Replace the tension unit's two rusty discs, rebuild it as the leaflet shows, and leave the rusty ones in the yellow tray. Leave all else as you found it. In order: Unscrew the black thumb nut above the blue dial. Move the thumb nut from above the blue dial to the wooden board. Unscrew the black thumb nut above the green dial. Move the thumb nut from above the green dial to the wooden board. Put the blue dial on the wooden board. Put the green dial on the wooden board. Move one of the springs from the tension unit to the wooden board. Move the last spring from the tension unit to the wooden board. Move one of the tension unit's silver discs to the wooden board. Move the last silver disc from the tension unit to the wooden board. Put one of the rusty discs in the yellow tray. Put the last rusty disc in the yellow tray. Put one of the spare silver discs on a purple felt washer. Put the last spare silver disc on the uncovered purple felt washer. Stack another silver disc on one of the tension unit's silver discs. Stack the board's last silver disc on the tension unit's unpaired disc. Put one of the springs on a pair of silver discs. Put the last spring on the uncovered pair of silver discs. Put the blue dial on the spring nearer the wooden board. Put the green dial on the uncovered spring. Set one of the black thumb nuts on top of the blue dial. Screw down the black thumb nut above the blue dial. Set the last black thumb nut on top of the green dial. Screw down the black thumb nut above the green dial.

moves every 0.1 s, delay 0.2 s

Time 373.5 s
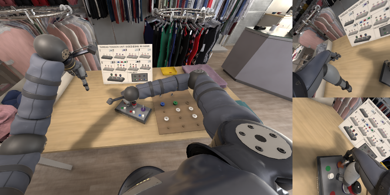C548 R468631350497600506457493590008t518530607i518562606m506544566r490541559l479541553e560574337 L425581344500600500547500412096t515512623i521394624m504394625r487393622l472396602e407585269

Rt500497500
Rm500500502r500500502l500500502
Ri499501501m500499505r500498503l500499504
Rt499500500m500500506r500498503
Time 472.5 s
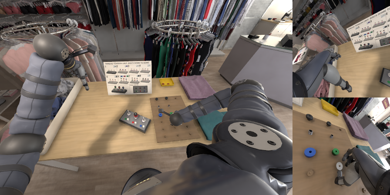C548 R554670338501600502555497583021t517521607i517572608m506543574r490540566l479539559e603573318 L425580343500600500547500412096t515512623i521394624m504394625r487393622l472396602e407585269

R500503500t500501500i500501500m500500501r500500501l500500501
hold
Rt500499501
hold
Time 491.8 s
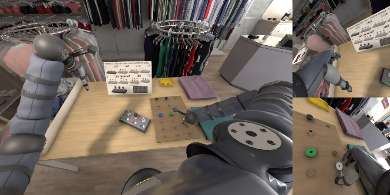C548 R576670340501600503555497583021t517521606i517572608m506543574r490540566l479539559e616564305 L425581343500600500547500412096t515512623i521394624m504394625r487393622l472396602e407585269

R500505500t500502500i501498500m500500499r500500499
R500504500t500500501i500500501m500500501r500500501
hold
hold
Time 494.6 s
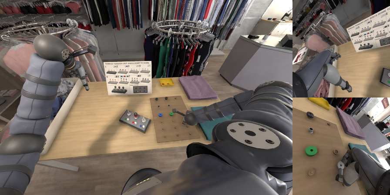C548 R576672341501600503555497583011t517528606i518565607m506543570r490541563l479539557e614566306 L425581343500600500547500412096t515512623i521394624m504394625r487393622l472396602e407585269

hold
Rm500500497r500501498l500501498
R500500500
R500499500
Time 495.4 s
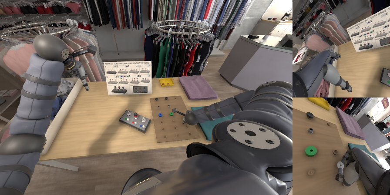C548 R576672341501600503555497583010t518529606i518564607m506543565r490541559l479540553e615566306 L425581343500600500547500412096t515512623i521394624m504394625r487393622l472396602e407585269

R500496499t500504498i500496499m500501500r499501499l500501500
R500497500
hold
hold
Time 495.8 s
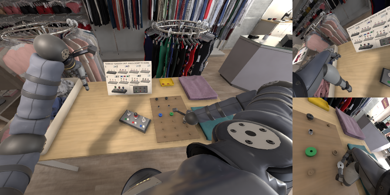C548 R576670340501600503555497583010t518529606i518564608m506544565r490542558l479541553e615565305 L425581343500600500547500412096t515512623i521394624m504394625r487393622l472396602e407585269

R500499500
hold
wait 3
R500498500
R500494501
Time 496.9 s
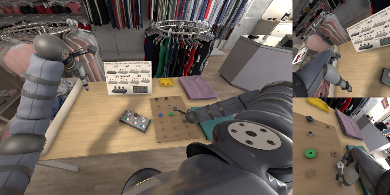C548 R576667341501600503555497583010t518530606i517564608m506544565r490542558l478541553e617563304 L425581343500600500547500412096t515512623i521394624m504394625r487393622l472396602e407585269

R473492505499491500500
R467493507500490500500
R462492509500488500500
R458491510499486500500t499503499i501495498
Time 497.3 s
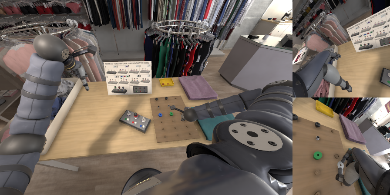C548 R569663342501600502548498588010t518530606i517564608m506544565r490542558l478541553e616563305 L425581343500600500547500412096t515512623i521394624m504394625r487393622l472396602e407585269

R455491509499486500500e482504521
R455491508499486501500e480504521
R457492508499486501500e481503519
R459493507499486500500
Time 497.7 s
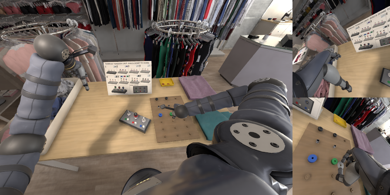C548 R550659346501600501530499596010t517530606i518564608m506544565r490542558l478541553e609567312 L425581343500600500547500412096t515512623i521394624m504394625r487393622l472396602e407585269

R459492507500486500500 L500499500
R458493507500486501500
R457493508500487501500
R457493507500488500500e472501519
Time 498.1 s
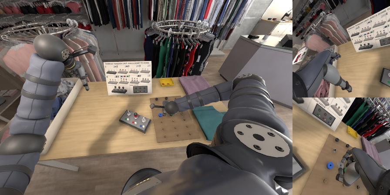C548 R532656349501600500508500600010t517530606i518564608m506544565r490542558l478541553e600568321 L425581343500600500547500412096t515512623i521394624m504394625r487393622l472396602e407585269

R457492507500489500500e471499518
R458491507500489500500e472498516
R458491506500488500500e472498514
R458492505500488501500e472499512
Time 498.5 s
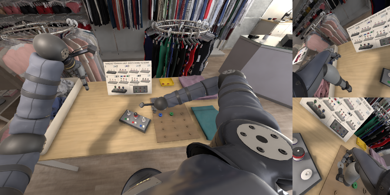C548 R513652352500600500489500599010t517530606i518564608m506544565r490542558l478541553e588568328 L425580343500600500547500412096t515512623i521394624m504394625r487393622l472396602e407585269

R457493504500488501500e470499512
R456495502500489500500e468500511
R459496497501491500500e469501509
R464497493501493501500e472502506
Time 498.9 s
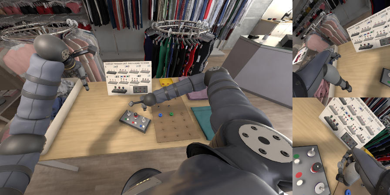C548 R494649355500600500471500596010t517530606i518564608m506544565r490542558l478541553e575568335 L425580344500600500547500412096t515512623i521394624m504394625r487393622l472396602e407585269

R471500491501495501500e476504504
R476501491501496501500
R481503492501497501500
R485504495501498501500
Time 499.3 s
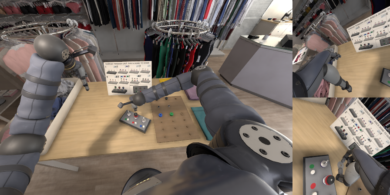C548 R478648353500600501461499592010t517530606i518564608m506544565r490542558l478541553e562569338 L425581344500600500547500412096t515512623i521394624m504394625r487393622l472396602e407585269

R489506497
R491507497500499500500
R493507498
R496506498
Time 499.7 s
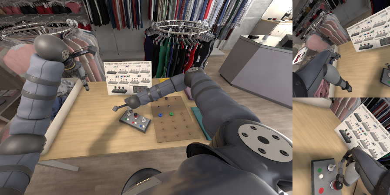C548 R470650350499600502458498591010t517530606i518564608m506544565r490542558l478541553e556572338 L425581343500600500547500412096t515512623i521394624m504394625r487393622l472396602e407585269

R499505499
R500504500
hold
R500501500
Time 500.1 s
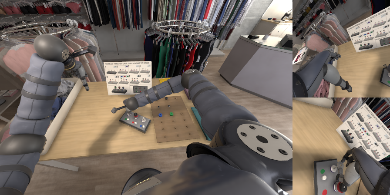C548 R468653350499600502457498590010t517530606i518564608m506544565r490542558l478541553e554574338 L425581343500600500547500412096t515512623i521394624m504394625r487393622l472396602e407585269

hold
hold
hold
hold
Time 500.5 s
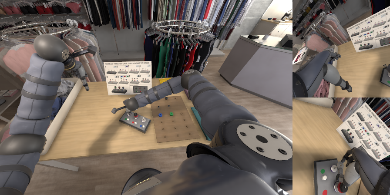C548 R468654350499600502457498590010t517530606i518564608m506544565r490542558l478541553e554574338 L425581343500600500547500412096t515512623i521394624m504394625r487393622l472396602e407585269

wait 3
R500501500
R501503500
R501505500
R500506501
R500507501e496501500
R500509500
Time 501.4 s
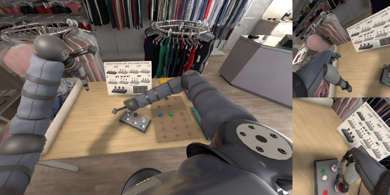C548 R469655350499600502457498590010t517530606i518564608m506544565r490542558l478541553e554575337 L425581343500600500547500412096t515512623i521394624m504394625r487393622l472396602e407585269

R500509499
R500509499
R500509500
R500510500
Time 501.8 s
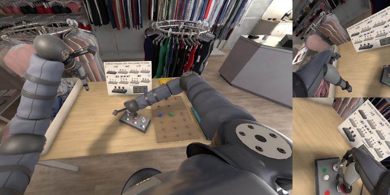C548 R469659350499600502457498590010t517529606i518564608m506544565r490542558l478541553e553576337 L425581343500600500547500412096t515512623i521394624m504394625r487393622l472396602e407585269

R500508500
R500505500
R499504500
R499504500
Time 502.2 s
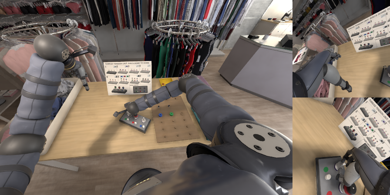C548 R469663350499600502457498590010t517529606i518564608m506544565r490542558l478541553e552579336 L425581343500600500547500412096t515512623i521394624m504394625r487393622l472396602e407585269

R500502500
hold
hold
hold
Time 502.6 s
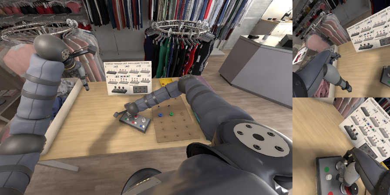C548 R468664350499600502457498590010t517529606i518564608m506544565r490542558l478541553e551580336 L425581343500600500547500412096t515512623i521394624m504394625r487393622l472396602e407585269

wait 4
R500501500
hold
R500501499
hold
hold
hold
Rt500501500i500498499
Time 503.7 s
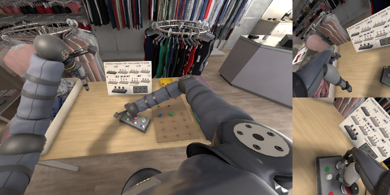C548 R468665350499600502457498590010t517529606i518564608m506544565r490542558l478541553e551580336 L425581343500600500547500412096t515512623i521394624m504394625r487393622l472396602e407585269

Rt501500500i500499500
Rt500498500i500502500
hold
Ri500502500
Rm500499503r500500502l500500502
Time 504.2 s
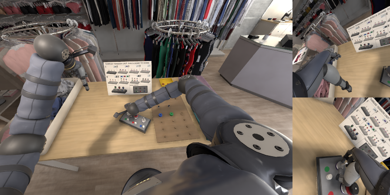C548 R468665350499600502457498590011t517529607i518564608m506544565r490542558l478541553e551580336 L425581343500600500547500412096t515512623i521394624m504394625r487393622l472396602e407585269

Rt499495500i499505500m500499505r500499505l500498503
Rt500495500m500500506r500500504l500499502
Rm500500505r500500503l500500502
Rm500500504r500500502l500500502
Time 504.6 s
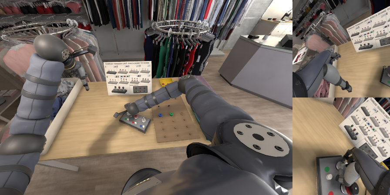C548 R468665350499600502457498590014t517526607i517568608m506543568r490542560l478541555e551580336 L425581343500600500547500412096t515512623i521394624m504394625r487393622l472396602e407585269

Rr500500502
Rl500500502
Rr500499501
Rr500499501l501500501
hold
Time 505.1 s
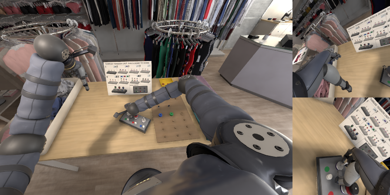C548 R468665350499600502457498590020t517522607i517571608m506543574r490541565l478540558e551580336 L425581343500600500547500412096t515512623i521394624m504394625r487393622l472396602e407585269

Rr500499501
Rl500499501
R500498500
R500496500
R501493500
R501489500
R500485500e501489503
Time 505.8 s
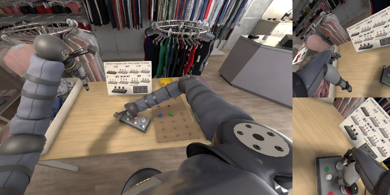C548 R468664350499600502457498590020t517522607i517571608m506543574r490540566l478539560e552580336 L425581343500600500547500412096t515512623i521394624m504394625r487393622l472396602e407585269

R500480500
R501477500
R500475499
R504477501
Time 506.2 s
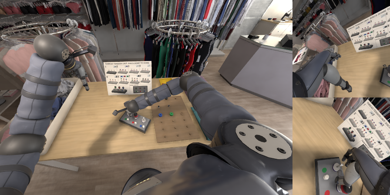C548 R469657350499600502457498590020t517522607i517571608m506543574r490540566l478539560e553575337 L425581343500600500547500412096t515512623i521394624m504394625r487393622l472396602e407585269

R512481504500501499500
R521487508500503500500e520487500
R530495511499503500500
R536499515499503500500
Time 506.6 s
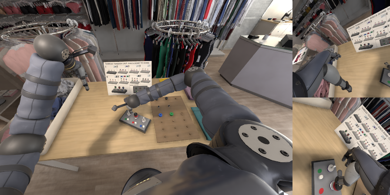C548 R471648351499600502458498591020t517522607i517571608m506543574r490540566l478539560e557570338 L425581343500600500547500412096t515512623i521394624m504394625r487393622l472396602e407585269

R540499517499504499500
R542499517499505499500e535492491
R543501516499504500500e535492489
R543506515499504500500e534496487
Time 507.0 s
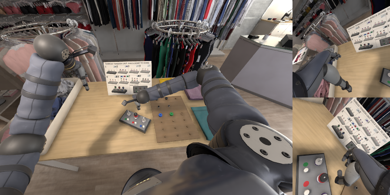C548 R486646357500600501463499593020t517522607i517571608m506543574r490540566l478539560e571567336 L425581343500600500547500412096t515512623i521394624m504394625r487393622l472396602e407585269

R543511514500504500500e530500486
R542514513500504500500
R539514512500504500500
R534513511500503499500
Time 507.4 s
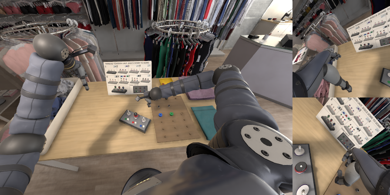C548 R505648364500600500469500595020t517522607i517571608m506543574r490540566l478539560e586565330 L425580343500600500547500412096t515512623i521394624m504394625r487393622l472396602e407585269

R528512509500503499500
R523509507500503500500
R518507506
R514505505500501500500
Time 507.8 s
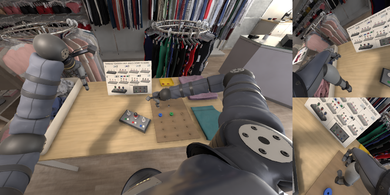C548 R521654368500600500474500596020t517522607i517571608m506543574r490540566l478539560e595566325 L425580343500600500547500412096t515512623i521394624m504394625r487393622l472396602e407585269

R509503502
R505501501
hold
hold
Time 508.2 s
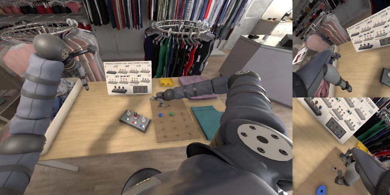C548 R527656370500600500475500597020t517522607i517571608m506543574r490540566l478539560e598566323 L425580343500600500547500412096t515512623i521394624m504394625r487393622l472396602e407585269

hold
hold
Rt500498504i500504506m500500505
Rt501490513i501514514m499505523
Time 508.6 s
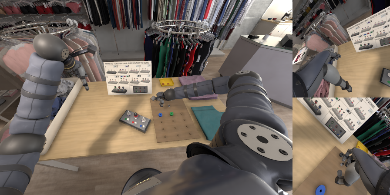C548 R528657371500600500475500597020t517522607i517571608m506543574r490540566l478539560e598566322 L425580343500600500547500412096t515512623i521394624m504394625r487393622l472396602e407585269

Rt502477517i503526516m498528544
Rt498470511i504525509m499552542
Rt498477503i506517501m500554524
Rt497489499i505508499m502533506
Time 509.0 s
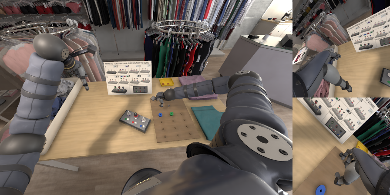C548 R528657371500600500475500597043t518511620i517588623m505550601r490540566l478539560e598566322 L425580343500600500547500412096t515512623i521394624m504394625r487393622l472396602e407585269

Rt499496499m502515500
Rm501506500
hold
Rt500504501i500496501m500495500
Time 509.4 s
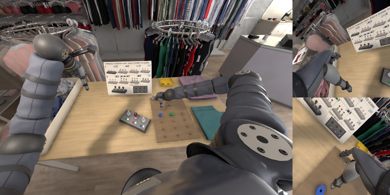C548 R528657371500600500475500597096t515488623i524605624m506603625r490540566l478539560e598566322 L425580343500600500547500412096t515512623i521394624m504394625r487393622l472396602e407585269

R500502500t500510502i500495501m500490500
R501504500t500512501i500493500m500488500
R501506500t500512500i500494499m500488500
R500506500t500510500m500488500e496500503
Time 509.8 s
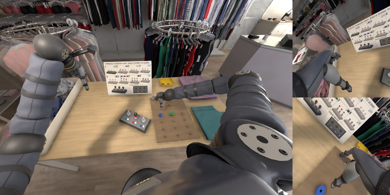C548 R528657371500600500475500597092t515493624i524598627m506600625r490540566l478539560e598566323 L425580343500600500547500412096t515512623i521394624m504394625r487393622l472396602e407585269

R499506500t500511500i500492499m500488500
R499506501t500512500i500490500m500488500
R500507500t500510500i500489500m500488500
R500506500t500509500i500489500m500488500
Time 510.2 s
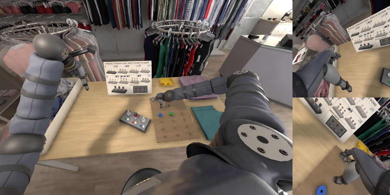C548 R528659371500600500475500597065t515507625i523590626m506585625r490540566l478539560e597566323 L425580343500600500547500412096t515512623i521394624m504394625r487393622l472396602e407585269

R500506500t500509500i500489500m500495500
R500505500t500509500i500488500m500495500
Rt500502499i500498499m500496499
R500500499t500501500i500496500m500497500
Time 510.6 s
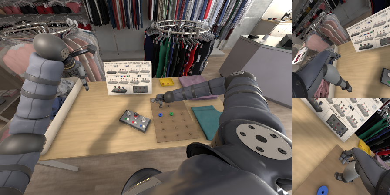C548 R527662371500600500475500597038t515520625i523575626m506571626r490540566l478539560e596568324 L425580343500600500547500412096t515512623i521394624m504394625r487393622l472396602e407585269

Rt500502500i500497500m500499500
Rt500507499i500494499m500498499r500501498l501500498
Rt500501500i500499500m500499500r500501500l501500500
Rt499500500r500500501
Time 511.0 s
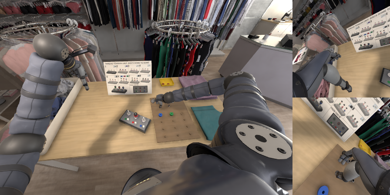C548 R528663371500600500475500597029t515524625i524569626m506568625r490540566l478539560e596568324 L425580343500600500547500412096t515512623i521394624m504394625r487393622l472396602e407585269

Rt500499500l500500501
Rm500501500
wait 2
R501500502500501500500
R502499504500502500500
R504498508500503500500
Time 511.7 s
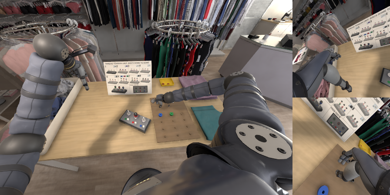C548 R528663371500600500476500597026t515527624i524567626m506568625r490540566l479539560e596568324 L425580343500600500547500412096t515512623i521394624m504394625r487393622l472396602e407585269

R506497513501503500500
R508497517501504500500
R510498519500505500500t500499500i500499500
R510500519500505500500t500500501m500499500
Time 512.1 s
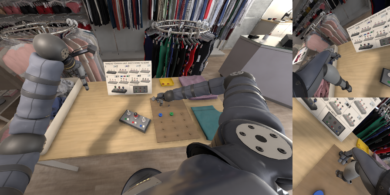C548 R530662375500600500480500598026t515527624i524567626m506568625r490540566l479539560e596568324 L425580343500600500547500412096t515512623i521394624m504394625r487393622l472396602e407585269

R508503518500505500500t500499500m501500500
R507504516500504500500t500504499i500497499m500498499r500500499l500500499
R507504514500503500500t500501500i500499500m500499500r500500499l501500500
R506503511500502500500i500501500r501500500l501500500e494499504
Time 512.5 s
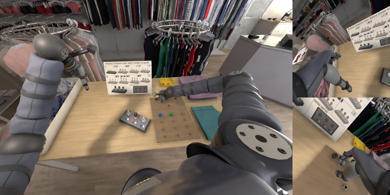C548 R534663384500600500488500599026t515526624i524567626m507567625r490540566l479539560e594568325 L425580343500600500547500412096t515512623i521394624m504394625r487393622l472396602e407585269

R504502507r500500501l500500501
R501501503501501500500i500501500
hold
hold
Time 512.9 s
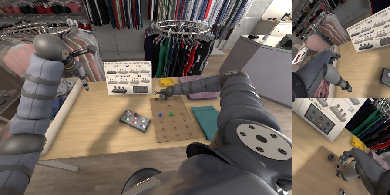C548 R536664388500600500490500600024t515527624i524567625m506566625r490540566l479539560e592568326 L425581343500600500547500412096t515512623i521394624m504394625r487393622l472396602e407585269

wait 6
R500501500i500499500
R500503500t500502500
R500505500t500501500
R500505499t500502500
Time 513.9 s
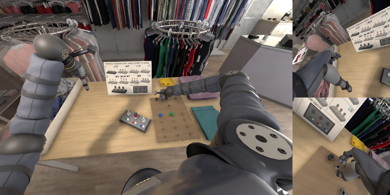C548 R536665388500600500491500600024t515527624i524566625m506566625r490540567l479539560e592569326 L425581343500600500547500412096t515512623i521394624m504394625r487393622l472396602e407585269

R500505499t499500500m500499500
R500505500t500499500
R501504500t500499500
R501503500
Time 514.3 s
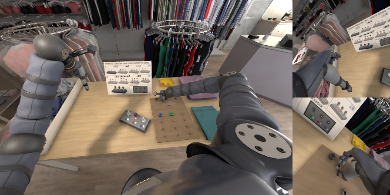C548 R536667388500600500491500600022t515529624i524566625m506566625r490540567l479539560e591570326 L425581343500600500547500412096t515512623i521394624m504394625r487393622l472396602e407585269

hold
hold
hold
hold
